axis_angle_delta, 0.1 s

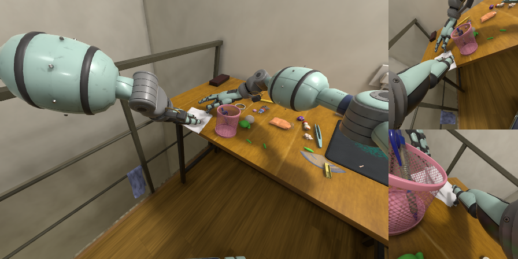R 708 -144 741, 8 16 -98, 41 90 18, 10, tips 55 104 74, 21 105 125, 4 153 102, -18 145 97. L 498 27 791, -5 1 -100, -90 42 5, 29, tips 55 -104 74, 27 -143 97, 5 -153 102, -18 -145 97. Camera 131 -4 1125, 78 -3 -63, -4 -100 0

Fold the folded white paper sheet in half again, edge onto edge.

right position: 0.0 0.0 -0.2; rotation: -0.92 0.40 -0.03 0.5; gripper: 0.8; thumb: 0.1 0.0 0.0; index: 0.0 -0.5 0.1; middle: 0.0 0.0 0.0; ring: 0.0 0.0 0.0
left position: 0.7 1.2 1.3; rotation: 0.16 0.01 -0.99 3.0; gripper: 2.9; thumb: 0.0 0.0 0.0; index: 0.0 0.0 0.0; middle: 0.0 0.0 0.0; ring: 0.0 0.0 0.0
